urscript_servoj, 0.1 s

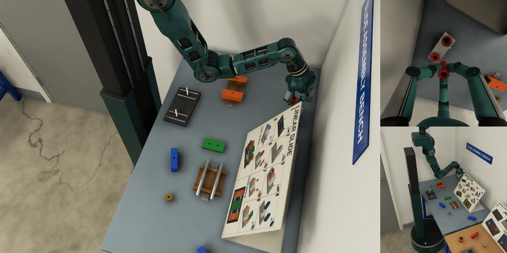R joints -22 16 94 -15 -73 -156, 507 147 107, 0 1 -100, -100 2 0, 12, tips 0 -14 151, 12 7 151, -13 8 152. Torso joints 844. Base. Camera 490 -681 1128, -25 48 -84, 92 38 -6
servoj([-0.3917, 0.2764, 1.6484, -0.2687, -1.2748, -2.7310])
rq_move(235)
set_thumb([0.000, -0.014, 0.151])
set_index([0.012, 0.007, 0.151])
set_middle([-0.013, 0.008, 0.152])
set_torso([0.844])
set_base([0.000, 0.000, 0.0000])

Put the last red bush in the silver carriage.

servoj([-0.3061, 0.2867, 1.6191, -0.2630, -1.2621, -2.7472])
rq_move(255)
set_thumb([0.000, 0.001, 0.143])
set_index([-0.007, -0.003, 0.139])
set_middle([0.009, -0.005, 0.137])
set_base([0.000, 0.000, -0.0003])
